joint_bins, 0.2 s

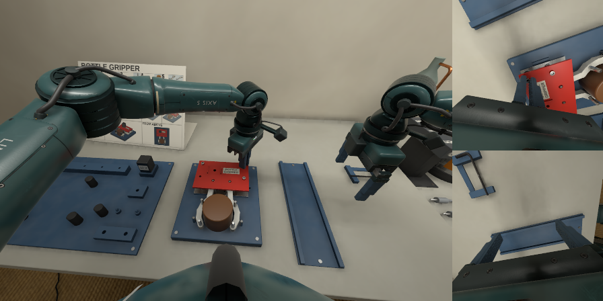R joints 94 69 -90 115 -87 93 -39, 400 -310 937, 0 0 -100, -100 9 0, 110. L joints 97 0 -105 70 -78 78 121, 488 -54 891, 0 0 -100, -80 59 0, 8. Torso joints 344. Base. Head 0 42. Camera 113 0 1279, 74 0 -67, 0 -100 0

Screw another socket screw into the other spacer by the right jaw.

128 128 128 128 128 128 128 255 125 129 133 127 123 132 37 1 128 128 128 128 128 128
